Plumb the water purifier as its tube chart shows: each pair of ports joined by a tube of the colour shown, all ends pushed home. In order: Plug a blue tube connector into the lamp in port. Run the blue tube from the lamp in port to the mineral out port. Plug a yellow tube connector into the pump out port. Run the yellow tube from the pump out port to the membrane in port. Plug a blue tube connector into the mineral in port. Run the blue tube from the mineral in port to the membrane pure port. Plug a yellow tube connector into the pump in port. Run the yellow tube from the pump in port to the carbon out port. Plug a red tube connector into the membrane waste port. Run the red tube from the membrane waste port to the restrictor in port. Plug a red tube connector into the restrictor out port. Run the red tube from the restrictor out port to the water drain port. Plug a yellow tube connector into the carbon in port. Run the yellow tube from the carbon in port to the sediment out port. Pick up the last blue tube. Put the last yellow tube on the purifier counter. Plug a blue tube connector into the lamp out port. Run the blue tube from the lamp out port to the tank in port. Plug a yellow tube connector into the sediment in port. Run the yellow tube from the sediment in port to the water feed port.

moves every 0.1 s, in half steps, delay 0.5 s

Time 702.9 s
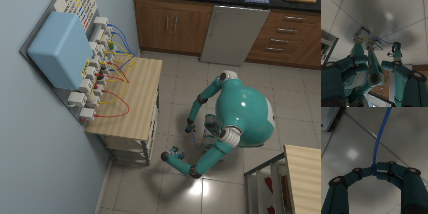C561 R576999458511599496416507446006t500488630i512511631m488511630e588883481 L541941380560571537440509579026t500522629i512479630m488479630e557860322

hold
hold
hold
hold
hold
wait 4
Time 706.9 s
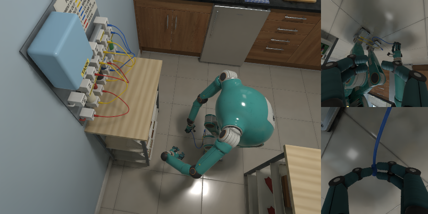C561 R576999458511599496416507446006t500488629i512512631m488511630e588883481 L541941380560571537440509579026t500522629i512479630m488479630e557860322

hold
hold
hold
hold
hold
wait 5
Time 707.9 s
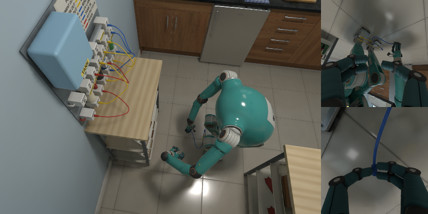C561 R576999458511599496416507446006t500488629i512512631m488511631e588883481 L541941380560571537440509579026t500522629i512479630m488479630e557860322

hold
hold
hold
hold
hold
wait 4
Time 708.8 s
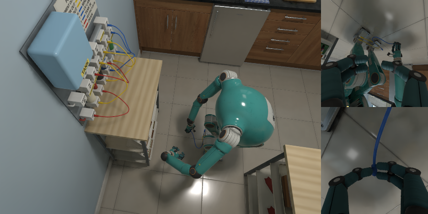C561 R576999458511599496416507446006t500488629i512512631m488511631e588883481 L541941380560571537440509579026t500522629i512479630m488479630e557860322

R499498503501502502500
R500494506501504502500
R500490513501504502500
R503488516501506502500t500506495m500498500
R504488518501508502500
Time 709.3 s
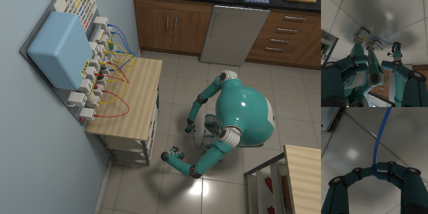C561 R576999458511599496416507446006t500488629i512512631m488511631e588883481 L541941380560571537440509579026t500522629i512479630m488479630e557860322

R504490522501508502500e478486529
R505492526499508503500
R504494524499508503500
R506496523500510500500
R507498525500510500500
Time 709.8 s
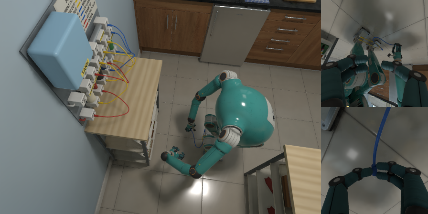C561 R577999462509600497413506450006t500488629i512512631m488511631e584880488 L541941380560571537440509579026t500522629i512479630m488479630e558860322

R507498525501508502500
R507498525501508502500t500505497i500493495m500496498
R506498523499508503500
R506498523499508503500
R506500523500508500500e503496516
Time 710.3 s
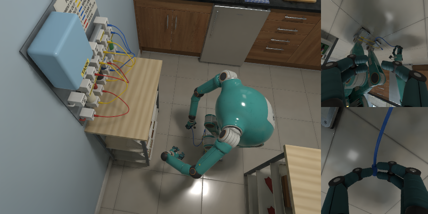C561 R578999469507600496409504458006t500488628i512512632m488511631e582878496 L541941380560571537440509579026t500522629i512479630m488479630e557860321

R508500523500508500500
R507498525501508502500
R509498526501508502500
R509498525501508502500
R511500524498508501500
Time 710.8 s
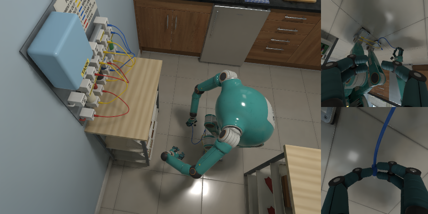C561 R580999475505600495406503465006t500488628i512512631m488511631e583877502 L541941380560571537440509579026t500522629i512479630m488479630e557860321

R509500525498508501500
R506500523501506502500
R511500524501506502500
R511500524501508502500
R509500525501508502500
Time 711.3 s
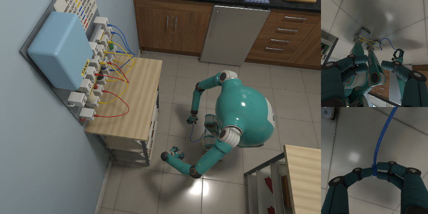C561 R583999482503600495404502472006t500488628i512512631m488511631e587877509 L541941380560571537440509579026t500522629i512479630m488479630e558860321

R508500523498508501500
R509500520498506501500
R506500517501504502500e503496509
R505500513500504500500t500504498i500492495
R503500508
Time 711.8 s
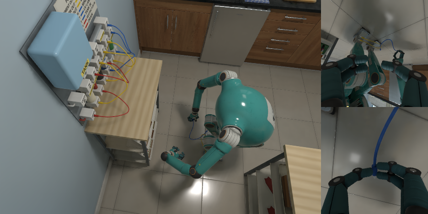C561 R585999488501600495402500479006t500488628i512512631m488511631e591876514 L541941380560571537440509579026t500522629i512479630m488479630e558860321

hold
hold
hold
hold
hold
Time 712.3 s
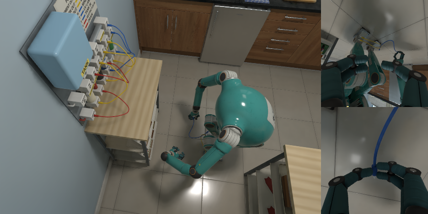C561 R587999493501600495401500484006t500488629i512512631m488511631e592876517 L541941380560571537440509579026t500522629i512479630m488479630e558860321

R500500506503500501500
R500500513
R502500516503500501500
R501500521504500501500
R502500523504500501500
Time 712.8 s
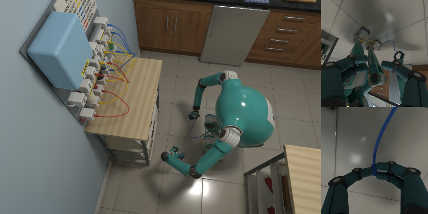C561 R587999493501600495401500484006t500487629i512511630m488510631e592876517 L541941380560571537440509579026t500522629i512479630m488479630e557860321

R500498525505498502500
R501498527507498502500
R501498527506500500500
R501498527504500501500
R499498528505500502500
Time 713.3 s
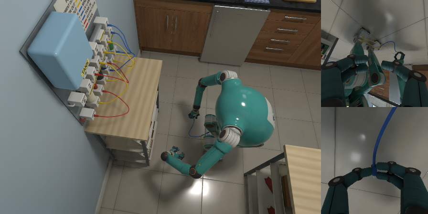C561 R587999497500600498401500484006t500487629i512511630m488510631e593875518 L541941380560571537440509579026t500522629i512479630m488479630e557860321

R500500525507500502500t500506497i500494497
R500500525506498500500
R500498525506498500500
R499498526505500502500
R499498526505500502500
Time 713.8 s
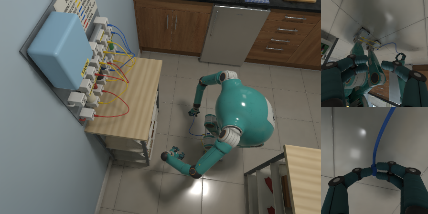C561 R587999505499600504401499483006t500487629i512511630m488510631e595874521 L541941380560571537440509579026t500522629i512479630m488479630e557860321

R499496528507498502500
R499496526506500500500
R499498526506500500500
R497498527507498502500
R499496526505498502500
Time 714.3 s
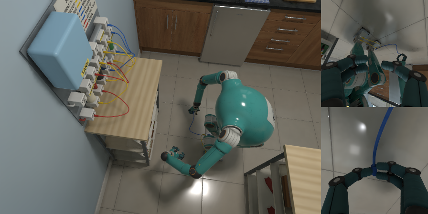C561 R587999512498600509402499482006t500487630i512511631m488510631e596874523 L541941380560571537440509579026t500522629i512479630m488479630e557860321

R499496526505500502500
R499496526507500502500
R498496524506500500500e494496500
R498498524506500500500
R496498525505498502500
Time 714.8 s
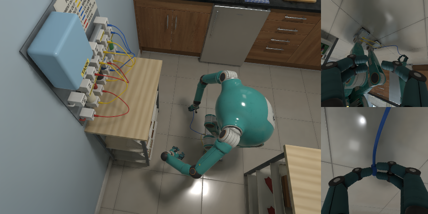C561 R587999520496599515402499481006t500487630i512511630m488510631e597873525 L541941380560571537440509579026t500522629i512479630m488479630e558860321

R499496526505498502500
R497494527507500502500
R498496524506500500500
R500498517t500506496
hold
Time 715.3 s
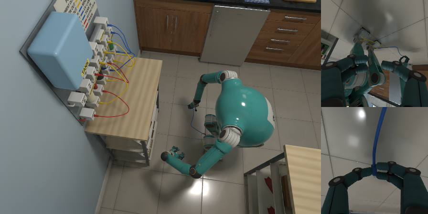C561 R586999527495598521402499480006t500487630i512511630m488510631e597872526 L541941380560571537440509579026t500522629i512479630m488479630e557860322

hold
hold
hold
R498498511503498501500
R497494520504498501500
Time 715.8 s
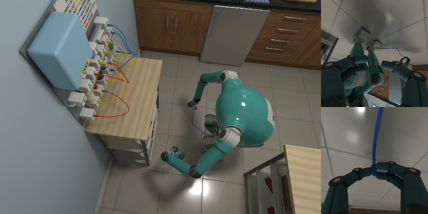C561 R586999532495597524402500480006t500487630i512511630m488510631e597872527 L541941380560571537440509579026t500522629i512479630m488479630e557860322

R496492525504498501500
R495492523505498502500
R494492525
R494492525504500501500
R494490525504498501500
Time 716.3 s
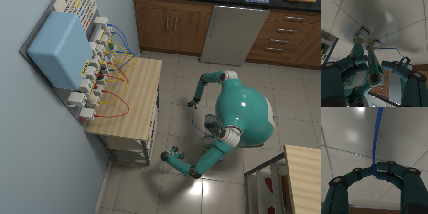C561 R586999534494596526402500479006t500487630i512511630m488510631e598871527 L541941380560571537440509579026t500522629i512479630m488479630e557860322

R495488523504498501500
R493488524505498502500e493490511
R493488524
R495488523504500501500
R495486521504498501500
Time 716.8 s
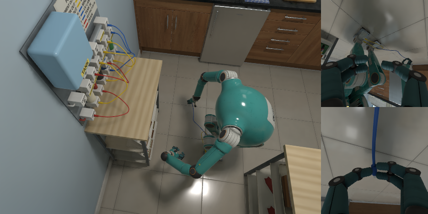C561 R584999541493595530402500478006t500487630i512511630m488510631e598869530 L541941380560571537440509579026t500522629i512479630m488479630e558860322

R493486522504498501500
R493486524t500507495i500495498
R495486521503498501500
R493486522505498502500
R492486520
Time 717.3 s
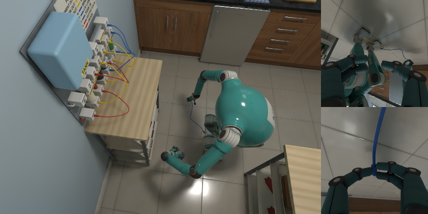C561 R583995547491594534403500476006t500487630i512511631m488510631e597867533 L541941380560571537440509579026t500522629i512479630m488479630e557860321

R492484520504498501500
R493484522504498501500
R493484522504500501500
R493484522505500502500
R492484520
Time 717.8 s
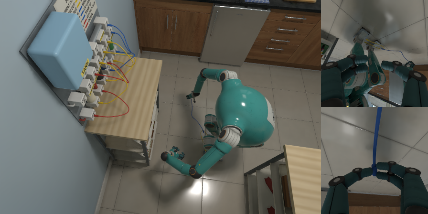C561 R581992553490592537403499475006t500488629i512512631m488511631e597863536 L541941380560571537440509579026t500522629i512479630m488479630e557860321

R493486517503498501500
R494488513t500505497i500493496
R497492510502498499500
R498494505502500499500
R499498503
